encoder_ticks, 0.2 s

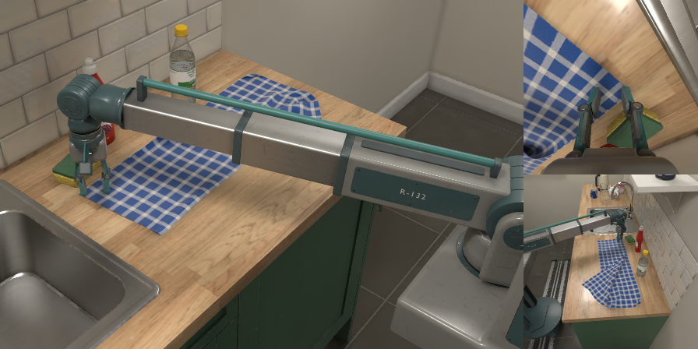R joints -22 93 175 204 0 -93 -117, 828 311 188, 0 0 -100, 65 76 0, 35. Torso joints 625. Base. Camera -102 983 1124, 46 -63 -63, -79 -61 4
1801,3103,175,204,2050,992,712,35,625,0,0,2048

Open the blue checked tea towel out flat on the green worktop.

1800,3101,175,204,2050,995,713,35,625,0,0,2048
